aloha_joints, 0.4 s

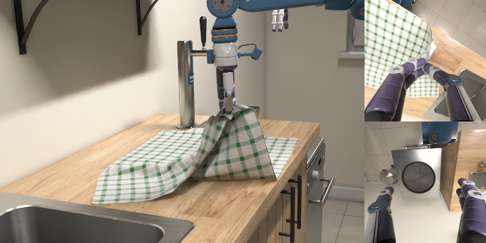R joints 164 1 83 -1 -80 -90, 533 -234 1226, 0 0 -100, 0 100 0, 126, tips 0 -75 146, 12 74 147, -12 74 147. L joints 165 59 69 -56 -87 -83, 455 622 1097, -4 0 -100, -42 91 2, 0, tips 0 6 146, 12 -6 147, -12 -6 148. Torso joints 729. Camera 76 1709 1340, 40 -88 -23, -91 -41 -4
[2.876, 1.027, 1.206, -0.980, -1.519, -1.445, 0.00, 0.000, 0.006, 0.146, 0.012, -0.006, 0.147, -0.012, -0.006, 0.148, 2.862, 0.022, 1.454, -0.022, -1.392, -1.576, 1.00, 0.000, -0.075, 0.146, 0.012, 0.074, 0.147, -0.012, 0.074, 0.147, 0.729]

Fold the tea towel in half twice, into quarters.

[2.865, 0.890, 1.395, -0.856, -1.494, -1.441, 0.00, 0.000, -0.020, 0.131, 0.012, 0.014, 0.137, -0.012, 0.015, 0.136, 2.863, 0.022, 1.455, -0.022, -1.392, -1.576, 1.00, 0.000, -0.075, 0.146, 0.012, 0.074, 0.147, -0.012, 0.074, 0.147, 0.729]
